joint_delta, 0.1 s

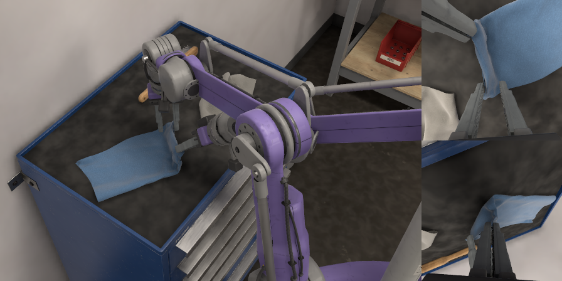R joints -52 16 118 -2 47 31, 372 323 1029, 38 53 -75, -43 83 36, 2. L joints 20 18 108 2 87 -23, 467 345 1004, -1 -2 -100, 5 100 -2, 28. Torso joints 332. Camera -391 416 1974, 63 -13 -77, -18 -98 2

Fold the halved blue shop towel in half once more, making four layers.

R500500500501500500498 L505503505500500510490
